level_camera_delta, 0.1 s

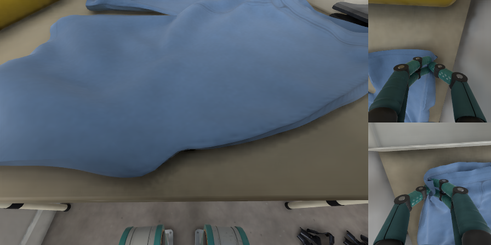R 215 22 486, 0 100 1, 1 1 -100, 0, tips 0 -3 145, 12 8 146, -12 9 146. L -196 17 526, 0 100 0, -1 0 100, 0, tips 0 6 145, 12 -4 146, -12 -6 144. Base. Head 0 54. Camera 87, 0 81 58, 100 0 0

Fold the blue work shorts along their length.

R501497499t500528480i500478488m500476488 L500495498t500474483i500522488m500516492
